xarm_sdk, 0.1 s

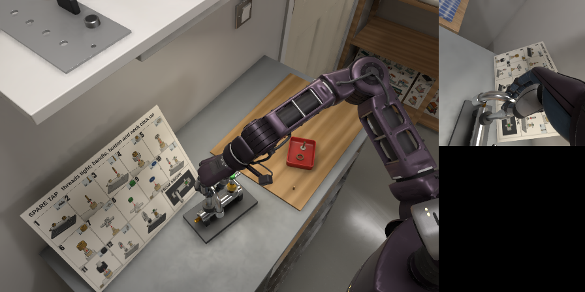R 487 44 218, 11 0 -99, 55 83 6, 7, tips 12 28 104, 20 45 104, 5 49 104, -9 36 47, -18 35 43. Base. Camera 193 365 965, 39 -47 -79, -78 -63 -1
arm.set_servo_cartesian([486.6, 43.8, 218.2, 176.6, 5.4, 145.9])
arm.set_gripper_position(74)
arm.move_thumb(12.0, 27.5, 104.0)
arm.move_index(20.0, 45.0, 104.3)
arm.move_middle(4.8, 49.3, 104.5)
arm.move_ring(-8.5, 35.6, 46.9)
arm.move_little(-18.1, 34.6, 43.0)
base.move(0.0, 0.0, 0.0)

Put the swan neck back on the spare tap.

arm.set_servo_cartesian([485.7, 43.5, 216.7, 176.4, 5.5, 145.9])
arm.set_gripper_position(0)
arm.move_thumb(12.6, 34.5, 102.0)
arm.move_index(18.8, 40.1, 102.3)
arm.move_middle(5.4, 46.3, 103.9)
arm.move_ring(-8.6, 35.9, 46.6)
arm.move_little(-17.6, 33.8, 43.7)
